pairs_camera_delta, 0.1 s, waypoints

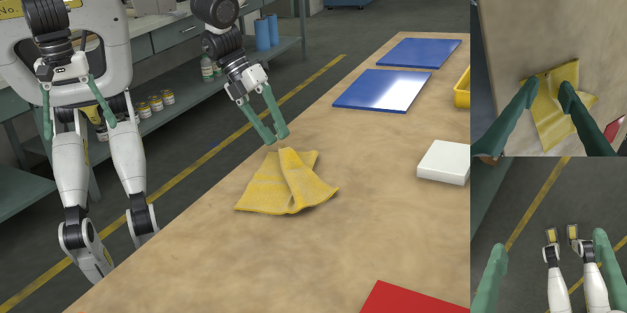R -340 -63 1044, 13 88 47, -98 20 -10, 124. L 94 -49 1090, 50 86 6, 56 -27 -78, 30. Camera 1349, -13 -88 -47

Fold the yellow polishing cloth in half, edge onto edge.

R: position x=+0 y=+0 z=+0 | L: position x=+8 y=-15 z=-51 rotation rx=-0.1 ry=-15.2 rz=+0.5
